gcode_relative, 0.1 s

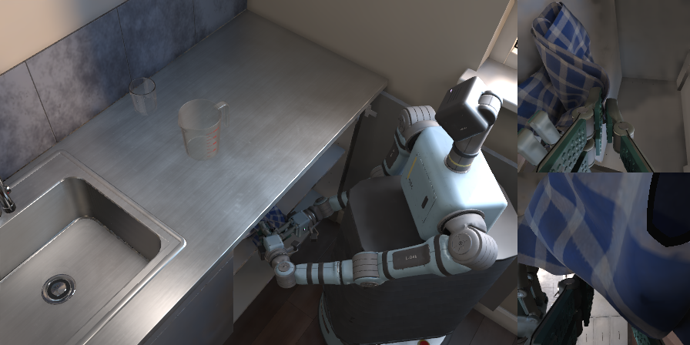R 453 -126 541, 87 48 -10, -8 -5 -100, 22. L 491 -133 636, 17 -93 -31, 6 -30 95, 2. Camera 675 782 2090, -11 -61 -78, -99 13 4

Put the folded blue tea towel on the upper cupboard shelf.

T1 G91 G1 X6.1 Y5.5 Z0.5 A-0.2 B-0.2 C0.6 S22.2
T2 G91 G1 X0.0 Y0.0 Z0.0 A0.0 B0.0 C0.0 S0.1
